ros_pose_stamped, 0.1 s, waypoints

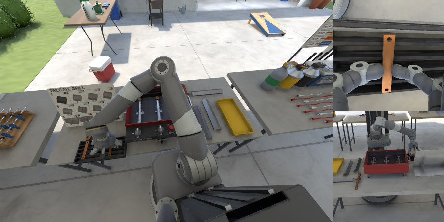R 324 436 40, 3 16 -99, 12 98 17, 10, tips 0 -19 158, 30 106 171, 0 14 161, -30 108 169. Base. Head -15 55. Camera 10 138 773, 55 -15 -82, -26 -97 0
pose: {position: {x: 0.3239, y: 0.4357, z: 0.0396}, orientation: {x: 0.062, y: 0.995, z: 0.083, w: 0.008}}
gripper: {position: 0.0105}
thumb: {thumb_x: 0.0000, thumb_y: -0.0194, thumb_z: 0.1579}
index: {index_x: 0.0303, index_y: 0.1064, index_z: 0.1713}
middle: {middle_x: 0.0000, middle_y: 0.0144, middle_z: 0.1606}
ring: {ring_x: -0.0303, ring_y: 0.1085, ring_z: 0.1687}
base: {forward: 0.0000, left: 0.0000, turn_left: 0.000}
head: {pan: -0.263, tilt: 0.960}

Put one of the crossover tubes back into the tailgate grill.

pose: {position: {x: 0.3238, y: 0.4352, z: 0.0395}, orientation: {x: 0.062, y: 0.995, z: 0.083, w: 0.008}}
gripper: {position: 0.0000}
thumb: {thumb_x: 0.0000, thumb_y: -0.0141, thumb_z: 0.1548}
index: {index_x: 0.0303, index_y: 0.1094, index_z: 0.1693}
middle: {middle_x: 0.0000, middle_y: 0.0034, middle_z: 0.1546}
ring: {ring_x: -0.0303, ring_y: 0.1032, ring_z: 0.1722}
base: {forward: -0.0001, left: 0.0000, turn_left: 0.000}
head: {pan: -0.265, tilt: 0.959}
